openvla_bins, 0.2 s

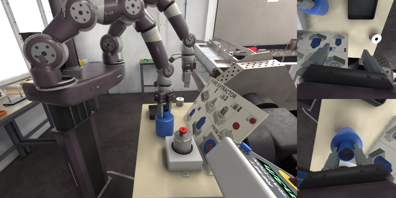R 82 71 725, 3 91 40, 82 -25 51, 43. L 215 -96 811, 4 91 41, 13 -41 90, 94. Base. Camera 1348, -4 -91 -41

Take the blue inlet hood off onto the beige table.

128 136 132 128 130 129 90 128 128 128 128 128 128 255 128 128 128
